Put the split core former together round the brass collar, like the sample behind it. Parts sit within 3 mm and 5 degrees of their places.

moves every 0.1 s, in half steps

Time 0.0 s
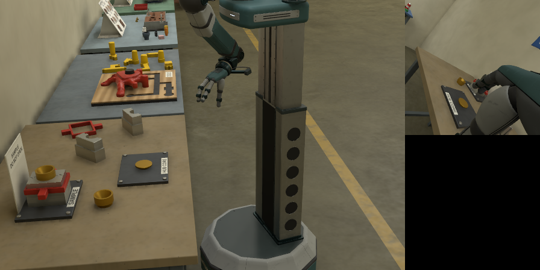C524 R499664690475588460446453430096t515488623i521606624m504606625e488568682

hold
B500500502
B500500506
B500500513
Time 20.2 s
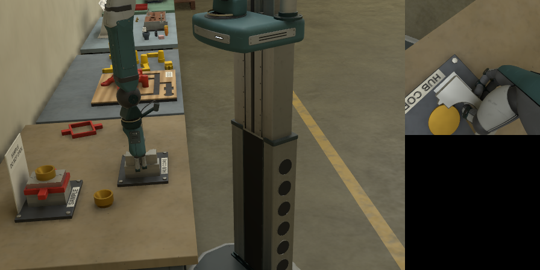C524 R438689630492580560510560421017t520539620i523570597m505572602e441542625

R500502500t502471506i500501500m500501500
Rt496479503
Rt492483501
Rt493485500
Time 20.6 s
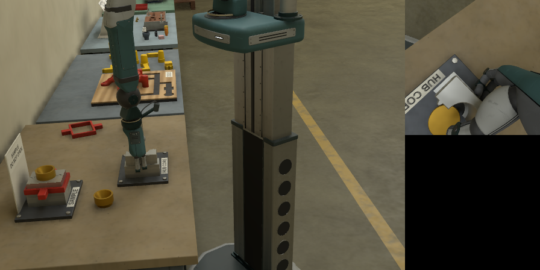C524 R438689629492580560511560421050t520507626i523571597m505573602e441542624

Rt496485498
Rt497486497
hold
hold
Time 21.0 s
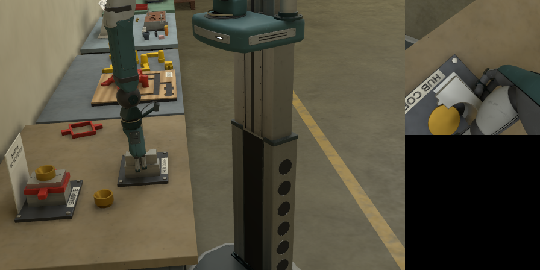C524 R438689629492580560511560421067t516490624i523571597m505573602e441542624

hold
hold
R502500499
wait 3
R503498508500504500500
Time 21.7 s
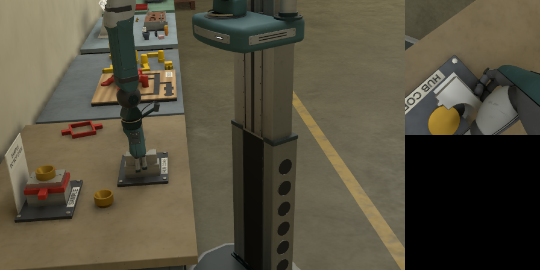C524 R438689629492580560510560421069t515488623i523571597m505573602e441542624

R505498516500506500500
R504500522500506500500
R503500528m500499500
R500500530i500499500
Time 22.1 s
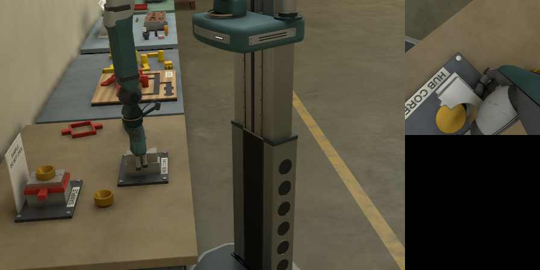C524 R439689634494580560508560421069t515488623i523571597m505574602e440542627

R498500528
R499500523
R500500517
R499500513
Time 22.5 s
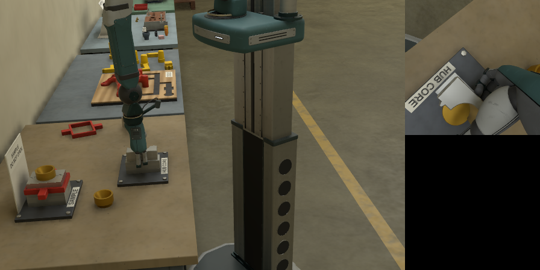C524 R438689637494580560508560421069t515488623i523571597m505574602e438541630

R500500507
hold
hold
R502468499
R502434499500502500500
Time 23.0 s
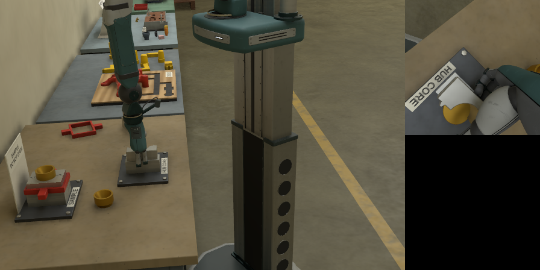C524 R438687637494580560508560421069t515488623i523571597m505574602e439539630

R494412522500510500500
R484414553500522500500
R473442589500536500500
R468474612500548500500
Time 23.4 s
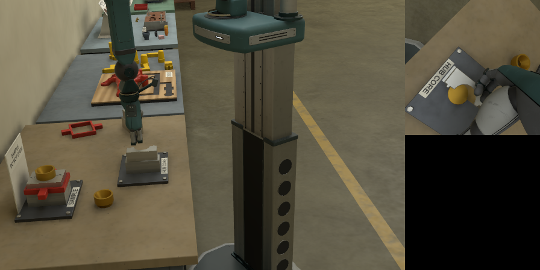C524 R436671647502580560496560420068t515488623i523570597m505573602e439524641

R466494623500552497500
R467498625500552497500
R466500626500550500500
R466500626501548502500
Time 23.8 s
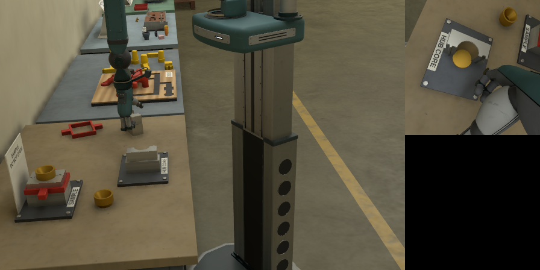C524 R430670672524580555468560427068t515488623i523570597m505573602e434523666

R466500626500546500500
R467500628500546500500
R467500628500544500500
R467502625501540502500
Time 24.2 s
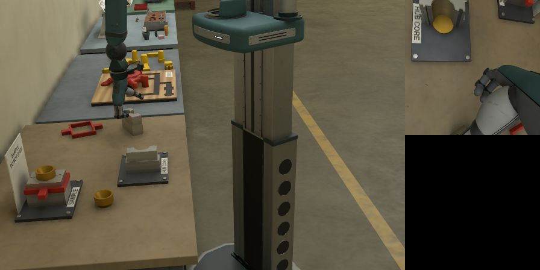C524 R424670698541580545447560441068t515488623i523570597m505573602e436525689

R467506625501538502500
R469512624501534502500
R470532618500530500500
R474548603500524500500
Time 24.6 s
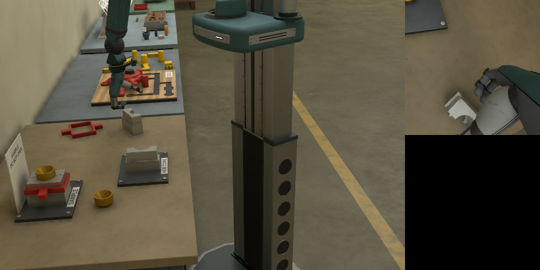C524 R419673722550580533434560456068t515488623i523570597m505573602e440532705

R484538563501514502500
R494516522
R500502500501500502500
hold
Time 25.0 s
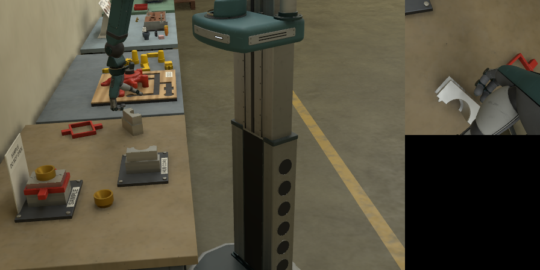C524 R417678730552580530431560460068t515488623i523570597m505573602e441539710

hold
R498522501
R498542501
R500550500
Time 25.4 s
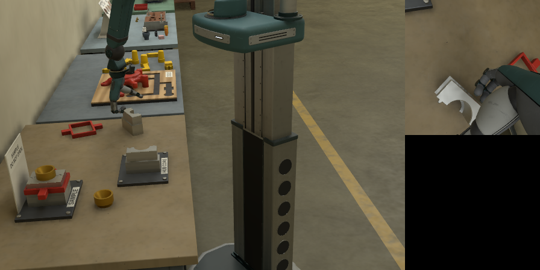C524 R417682731552580530431560460068t515488623i523570597m505573602e440543711

R500544500
R501540502
R501534502
R505524504
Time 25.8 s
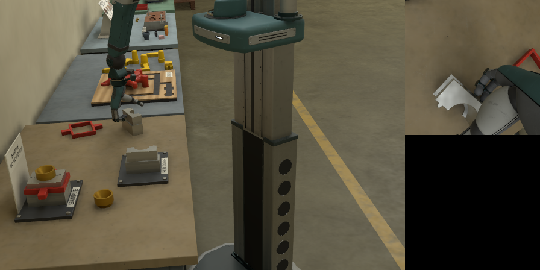C524 R417690731552580530431560460068t515488623i523570597m505573602e440551711

R508512504
hold
hold
hold
Rt499515502
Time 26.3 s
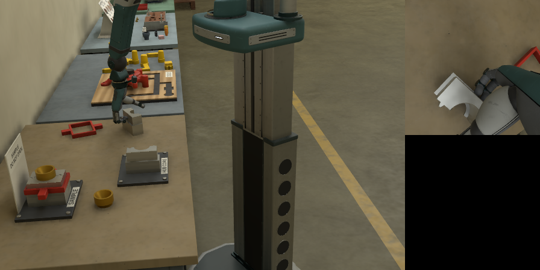C524 R418692731552580530431560460069t515488623i523570597m505573602e440552712

Rt498525503
Rt497531503
Rt500533499
Rt503534494
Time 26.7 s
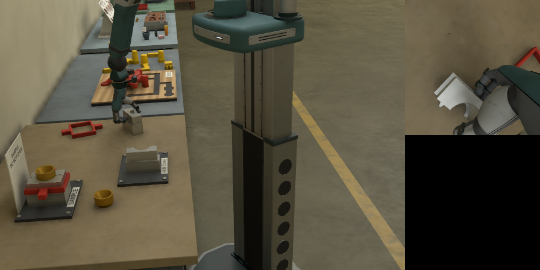C524 R418692731552580530431560460037t513520626i523570597m505573602e440552712

Rt506533491
Rt506531486
Rt506528483
Rt506526479
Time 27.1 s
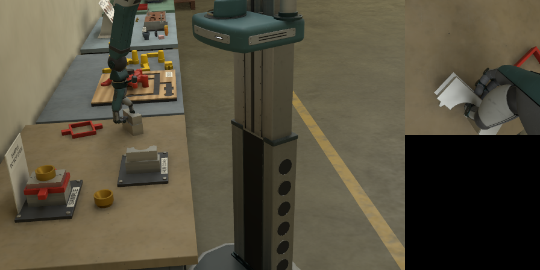C524 R418692731552580530431560460006t518552617i523571597m505574602e440552712

Rt506525479
Rt506524479
hold
R500496500t505523480
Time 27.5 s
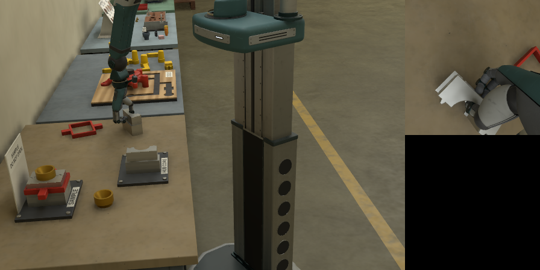C524 R418692732552580530431560460006t519554616i523573596m505576601e440552712

R500468497500502500500
R502440489500508500500m500496501
R505438469500528500500
R512458445500548500500
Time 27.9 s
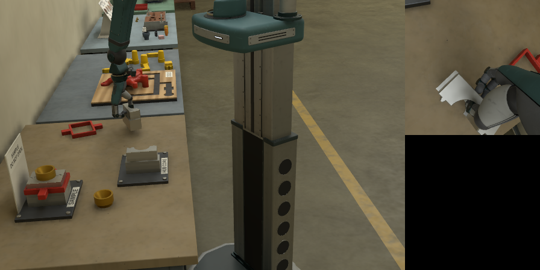C524 R419684729554580526428560466006t519554615i523574596m505576602e440543711

R515482432500558500500
R515492432500560500500
R519498432500562500500
R519496432500562500500
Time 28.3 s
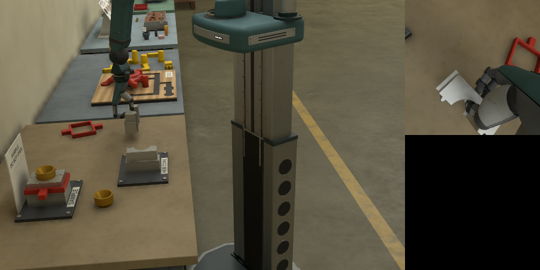C524 R422682714560580501420560498006t519554615i523574596m505576602e438539705

R521496430500562500500
R521498430500562500500
R521498430500560500500
R522498428500560500500
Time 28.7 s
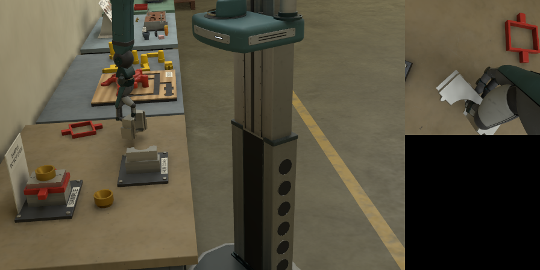C524 R426682699555580476427560532006t519554615i523574596m505576602e436536699

R524496424500562500500
R525496422500562500500
R527496418500562500500
R527498418500560500500
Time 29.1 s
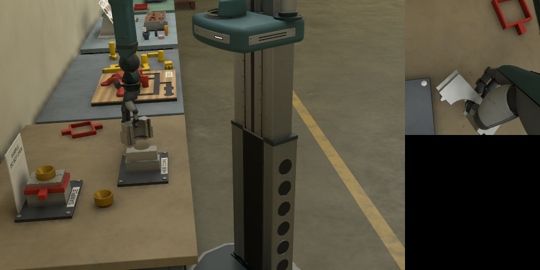C524 R430682682540580455447560560006t519554615i523574596m505576602e433535689

R528498413500560500500
R530498409500562500500
R534496401500562500500
R534496404500558500500
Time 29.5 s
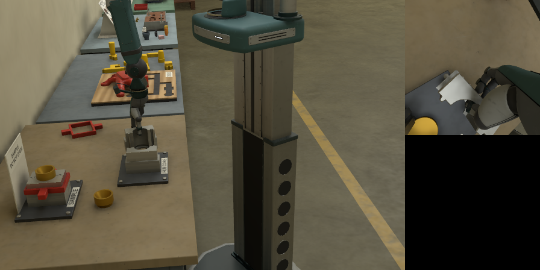C524 R436682662518580442477560576006t519554615i523574596m505576602e431535672

R521496438500538500500
R508498477
hold
R499496506
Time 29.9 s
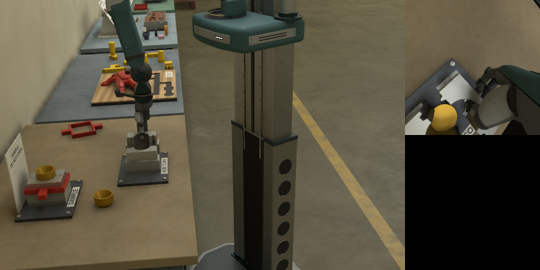C524 R438683654508580440490560579006t520554615i523574596m505576602e431536662

hold
hold
R500496500
R500496500
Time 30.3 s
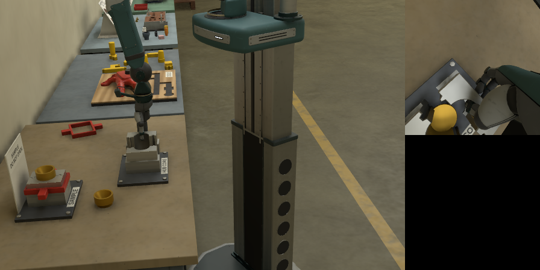C524 R438683654508580440490560579006t520554615i523574596m505576602e431536662

hold
hold
R503512493501498502500
R502526489501494502500
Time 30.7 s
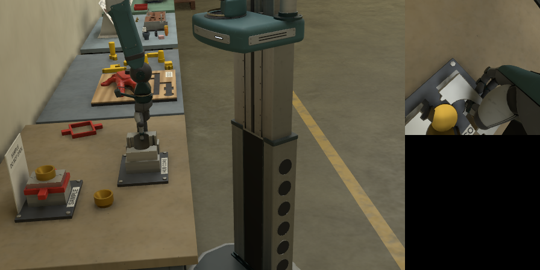C524 R438684653508580440489560579006t520554615i523574596m505576602e430537661

R503528490
R500520497
hold
R501500502
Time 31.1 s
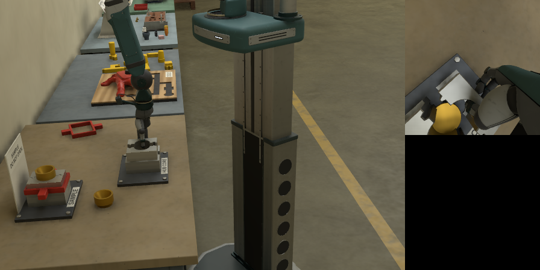C524 R438689652509580441488560579006t520554615i523574596m505576602e430542660

hold
hold
Rt497486505i500499500m500499500
Rt495478507
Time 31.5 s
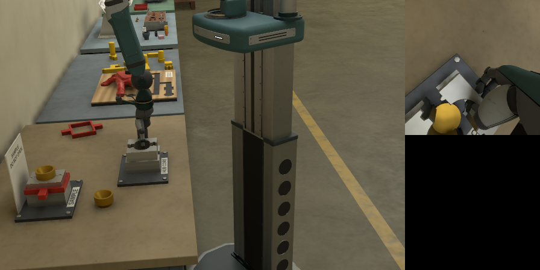C524 R438689652509580441488560579007t519553616i523574596m505576602e430542660

Rt494473508
R499504498500500500500t497487504
R499504498t501505499
Rt503513497
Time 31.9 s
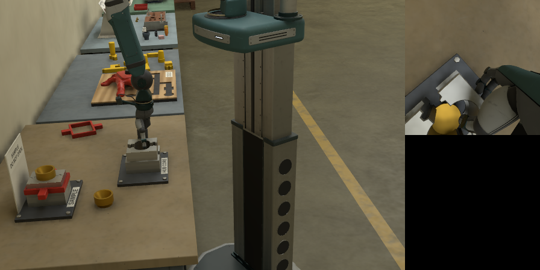C524 R438689652509580440488560579026t515533623i523573596m505575602e430542660

Rt503512497i500501500m500501500
hold
hold
R499500496500504500500
